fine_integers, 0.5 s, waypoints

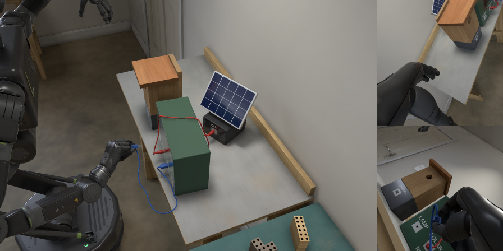R 368 -223 86, 86 36 -36, 11 56 82, 0, tips 16 37 124, 16 57 125, 7 45 63, -11 43 56, -22 42 51. L 328 293 330, -6 8 -99, -86 51 9, 96, tips 15 12 123, 21 -106 124, 4 -106 125, -13 -107 122, -28 -104 102. Base. Camera 326 -1099 1049, 20 68 -71, 96 -28 0
36763,-22266,8600,6852,19530,9526,0,1563,3650,12355,1596,5695,12493,667,4493,6315,-1052,4282,5638,-2205,4155,5070,32813,29296,33042,15446,-27168,-1577,9600,1502,1200,12308,2111,-10567,12423,396,-10626,12528,-1256,-10690,12154,-2815,-10437,10222,0,0,0

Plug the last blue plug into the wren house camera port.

38596,-7539,5757,8412,16617,15828,0,1639,4656,12039,1772,4659,12082,661,4440,6317,-1069,4297,5627,-2144,4158,5105,32834,29398,33012,15449,-27176,-1577,9600,1502,1198,12309,2111,-10565,12424,396,-10626,12528,-1256,-10691,12154,-2816,-10436,10223,-9,-16,-1
